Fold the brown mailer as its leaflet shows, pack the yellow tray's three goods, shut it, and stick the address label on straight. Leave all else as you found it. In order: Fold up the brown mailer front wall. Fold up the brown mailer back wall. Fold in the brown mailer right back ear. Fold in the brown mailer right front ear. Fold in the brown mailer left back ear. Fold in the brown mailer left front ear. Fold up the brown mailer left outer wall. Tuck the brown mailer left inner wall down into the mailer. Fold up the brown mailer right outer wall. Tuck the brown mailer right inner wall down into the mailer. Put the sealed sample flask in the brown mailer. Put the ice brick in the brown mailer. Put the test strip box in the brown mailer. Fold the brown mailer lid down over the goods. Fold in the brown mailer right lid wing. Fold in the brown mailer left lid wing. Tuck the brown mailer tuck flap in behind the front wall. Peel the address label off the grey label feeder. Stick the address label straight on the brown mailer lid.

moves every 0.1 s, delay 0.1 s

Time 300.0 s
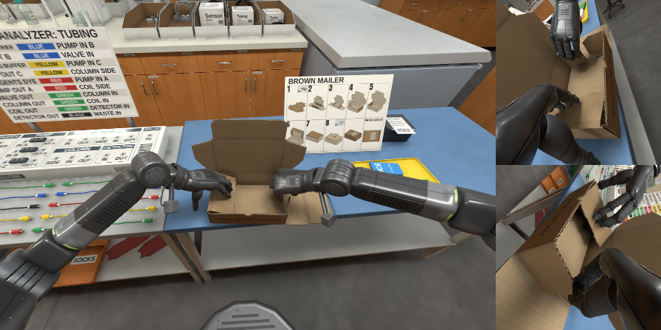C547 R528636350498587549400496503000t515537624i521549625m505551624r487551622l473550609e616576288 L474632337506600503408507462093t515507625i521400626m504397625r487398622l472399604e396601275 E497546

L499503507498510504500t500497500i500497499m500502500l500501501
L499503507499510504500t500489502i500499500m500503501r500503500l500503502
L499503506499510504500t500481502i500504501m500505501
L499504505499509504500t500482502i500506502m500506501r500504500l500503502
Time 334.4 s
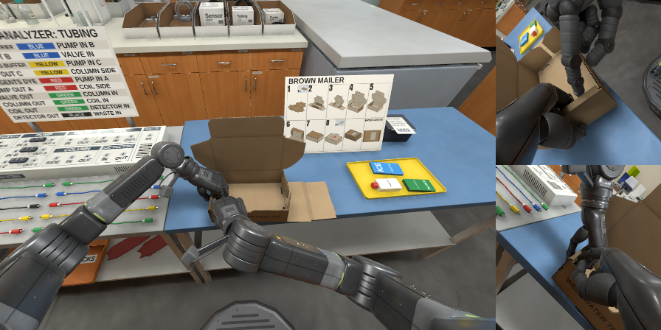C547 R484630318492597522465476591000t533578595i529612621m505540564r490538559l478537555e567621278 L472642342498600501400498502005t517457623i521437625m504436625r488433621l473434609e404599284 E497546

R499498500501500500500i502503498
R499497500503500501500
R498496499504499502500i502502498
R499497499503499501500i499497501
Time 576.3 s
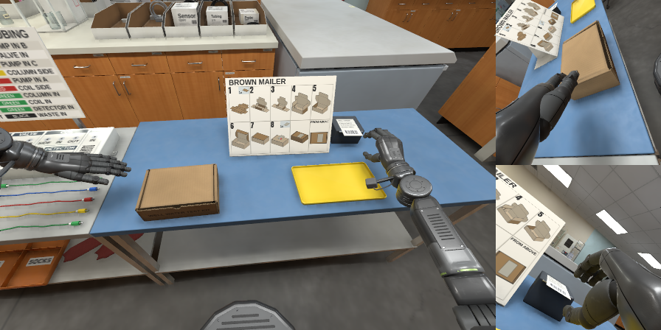C547 R606618386496555583497417555047t515516624i521578625m504578625r488578621l473580609e608611256 L387619338500600501410501457030t555396575i527357596m504347602r482355598l460377585e366553256 E497546

R499510515502501500500i500499500
R499513519503501500500i500499500r500499500l499499500
R500513522503502500500t500505500i500498500m500499500
R500512522503502500500t500501500m500498500r500498500l500499500
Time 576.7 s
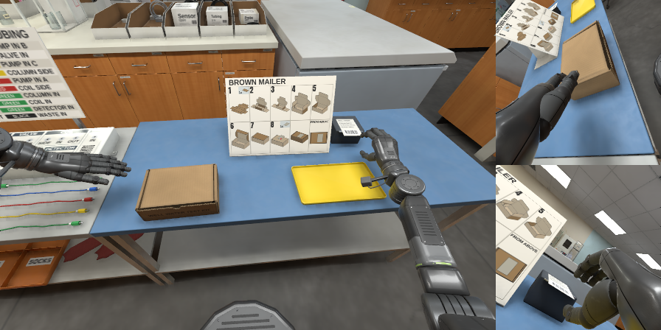C547 R606622392497553585498415553046t515517624i521577625m504578625r488578621l473579609e592619265 L387619338500600501410501457030t555396575i527357596m504347602r482355598l460377585e366553256 E497546

R500510522503502500500t500504500i500498500m500499500l500499500
R499509523503502500500t500501500i500498500m500498500r500498500l500498500
R500508523t500503500m500499500r500498500l500498500
R500507524502501500500t501508499i500496500m500497500r500496500l500496500
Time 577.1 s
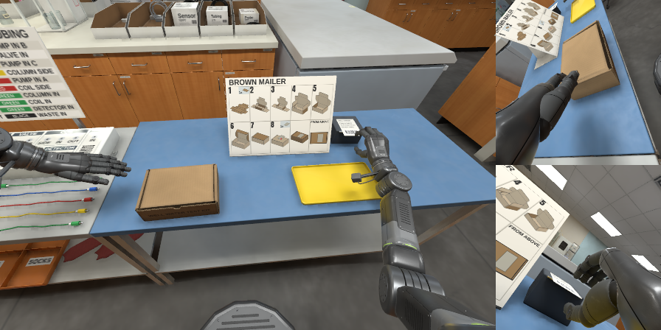C547 R605626401499550587499413550041t515520624i521575625m504575625r488576621l472578609e580618277 L387619338500600501410501457030t555396575i527357596m504347602r482355598l460377585e366553256 E497546

R502505524502501500500t500502500i500498500m500497500l500497500
R501503525t500505499i500496500m500498500l500497500
R502501521t499498500i500499500m500499500
R501499515500501500500t500502500i500498500
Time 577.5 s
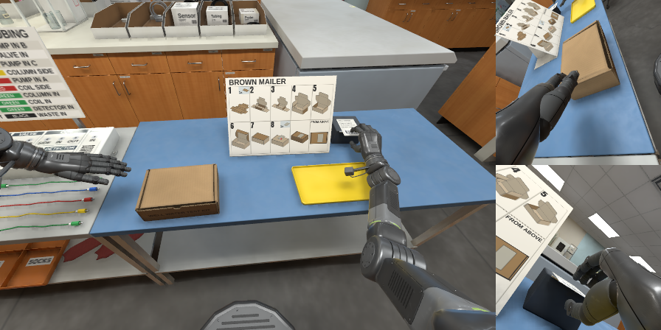C547 R605628411500548588500412548032t515525624i521571625m504573625r488572621l472574609e577611290 L387619338500600501410501457030t555396575i527357596m504347602r482355598l460377585e366553256 E497546

R501498507t500498501i500501500m500498500
hold
Rt500498500i500501500
hold
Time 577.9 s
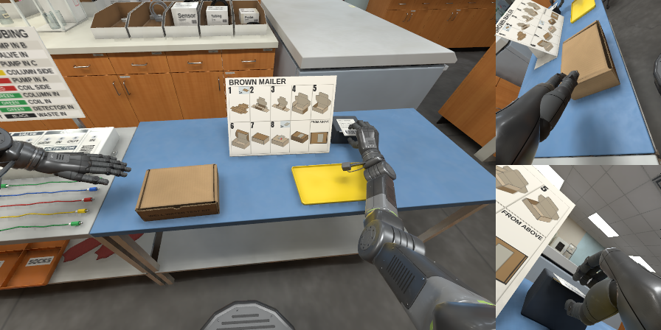C547 R605628414500548588500412548033t515524625i521571625m504571625r488572621l473574609e577608292 L387619338500600501410501457030t555396575i527357596m504347602r482355598l460377585e366553256 E497546

hold
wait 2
R503500499
hold
hold
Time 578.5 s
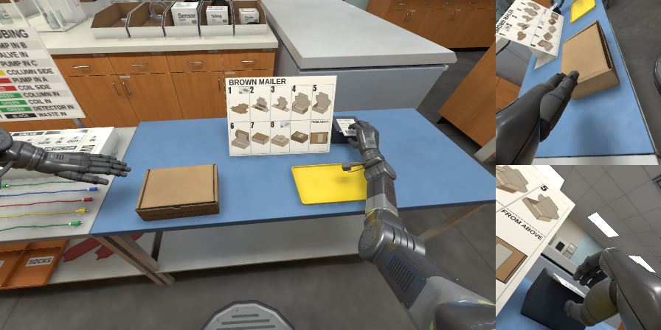C547 R606628414501548588500412548034t515523624i521571625m504571625r488572621l473574609e577608292 L387619338500600501410501457030t555396575i527357596m504347602r482355598l460377585e366553256 E497546

hold
R501498500t500502500i500498500m500498500r500498500l500498500
R501498501t500504500i500495500m500496500r500495500l500495500
R501498501t500504500m500496500l500495500
Rt500504500i500495500m500496500r500495500l500495500
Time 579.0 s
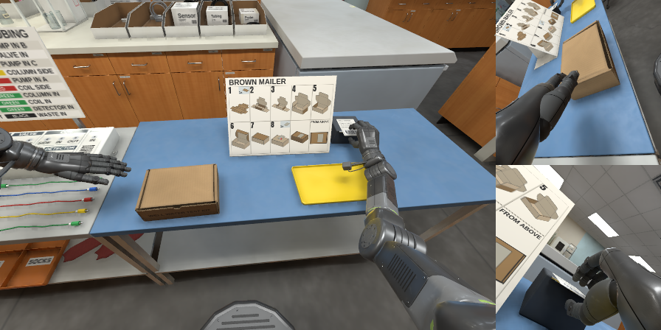C547 R606628415501548588500412548027t515526624i521567625m504567625r488568621l473570609e577608293 L387619338500600501410501457030t555396575i527357596m504347602r482355598l460377585e366553256 E497546

Rt500504500i500495500m500496500r500495500l500495500
Ri500495500m500496500r500495500l500495500
Rt500503500i500495500m500496500r500495500l500495500
Rt500503500i500495500m500496500r500495500l500495500
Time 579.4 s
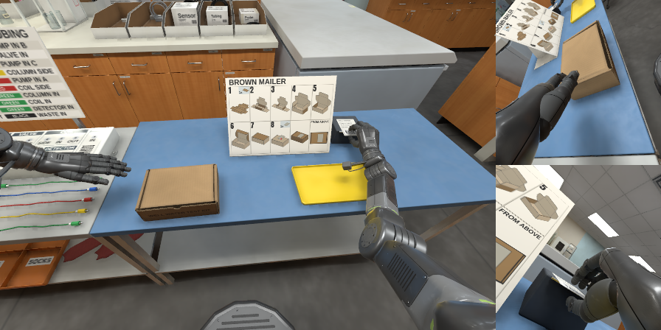C547 R606628415501548588500412548019t515529624i521562625m504563625r488563621l473564609e577607293 L387619338500600501410501457030t555396575i527357596m504347602r482355598l460377585e366553256 E497546

Rt500504500i500495500m500496500r500495500l500495500
Rt500504500i500495500m500495500r500495500l500495500
Rt500504500i500494500m500495500r500495500l500495500
Rt500504500i500494500m500495500r500495500l500495500
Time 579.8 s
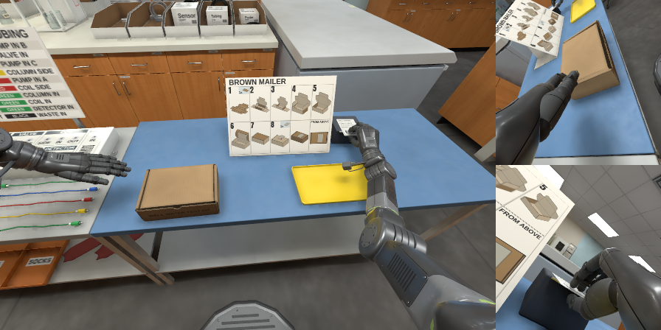C547 R606628415501548588500412548009t515534624i521556626m504558625r488557622l472558609e577608293 L387619338500600501410501457030t555396575i527357596m504347602r482355598l460377585e366553256 E497546

Rt499504500i500495500m500495500r500495500l500495500
Rt499504500i500499499m499495500l500497500
Rt500503499i500496499m499500500r500495500l500495500
Rt501508497i500494498m500500499
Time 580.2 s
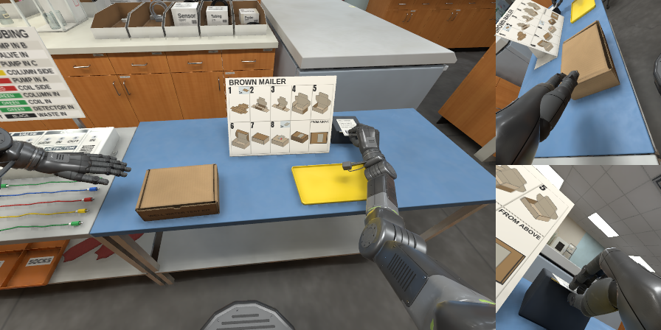C547 R606628415501548588500412548003t515536625i521553626m504553626r488551622l472552609e577608293 L387619338500600501410501457030t555396575i527357596m504347602r482355598l460377585e366553256 E497546

Rt502513495i499491497m501498498r500497499
R501500500t502513495i499491496m501497498
Rt501513496i499490496m500497499r500496498
Rr501497498
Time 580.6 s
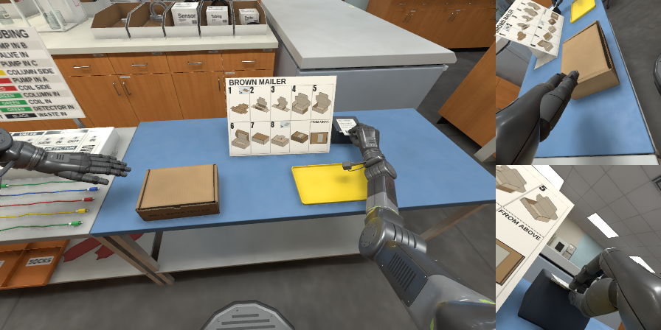C547 R606627415501547588500412547000t515539623i521552626m504553625r487550622l472549609e577607293 L387619338500600501410501457030t555396575i527357596m504347602r482355598l460377585e366553256 E497546

hold
hold
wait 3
R501501499
R501499498
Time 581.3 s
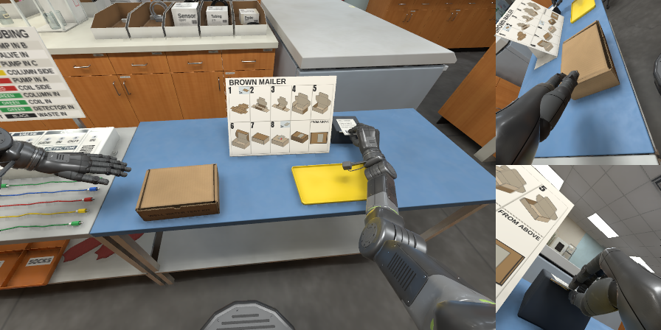C547 R606627415501547588500412547000t515539624i521552626m504553625r488551621l472549609e577607293 L387619338500600501410501457030t555396575i527357596m504347602r482355598l460377585e366553256 E497546

R501498497
R501496496
R501495495t502511496i499489496m500497498
R501494494
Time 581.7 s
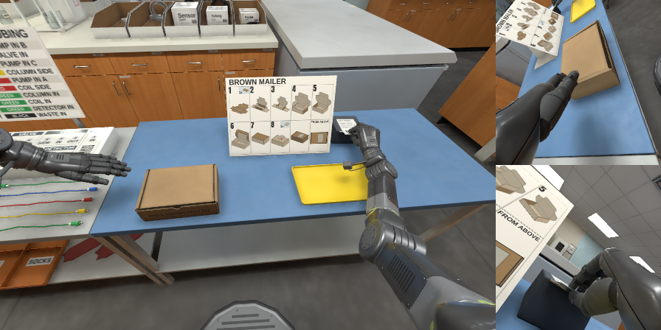C547 R606627414501548588500412548000t515540624i522552626m504553625r488551622l472549609e577609291 L387619338500600501410501457030t555396575i527357596m504347602r482355598l460377585e366553256 E497546

R501493494
R501493495
R501493497
R500494497
